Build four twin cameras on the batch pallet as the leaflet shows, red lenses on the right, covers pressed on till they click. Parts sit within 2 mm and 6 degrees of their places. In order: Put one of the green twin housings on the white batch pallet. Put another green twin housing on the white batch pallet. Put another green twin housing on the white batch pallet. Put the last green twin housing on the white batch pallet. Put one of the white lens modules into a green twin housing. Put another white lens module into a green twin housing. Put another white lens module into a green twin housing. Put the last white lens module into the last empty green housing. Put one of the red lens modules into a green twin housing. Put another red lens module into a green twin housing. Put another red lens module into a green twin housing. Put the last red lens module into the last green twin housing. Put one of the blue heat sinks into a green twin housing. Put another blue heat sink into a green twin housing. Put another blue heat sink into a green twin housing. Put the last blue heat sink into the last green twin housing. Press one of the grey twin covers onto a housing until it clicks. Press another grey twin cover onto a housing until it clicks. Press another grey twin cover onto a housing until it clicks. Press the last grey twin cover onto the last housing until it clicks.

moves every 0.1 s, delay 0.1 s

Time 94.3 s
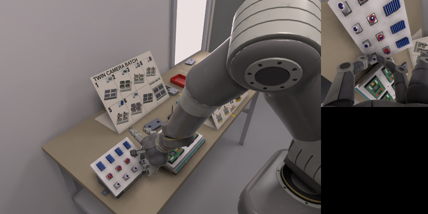C536 R485664391459585534475453585009t500482676i530622659m500515678r470622659e536523318

R502495499i500492506r500492506
R506486495i500492505r500492505
R509484494499500499500i500492505r500492505e522483503
R507490498499500498500i500492505r500492505
R503495503499500498500i500492505r500492505
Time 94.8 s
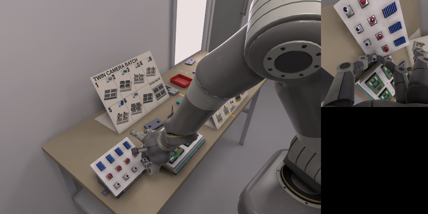C536 R486660389459585534474454585009t500483675i530610669m500515678r470610668e542518319

R501496505498500498500i500492504r500492505
R503496505498500498500r500491504
R503497504498500497500i500496502r500492504
R502497503498500497500i500496502
R502495505
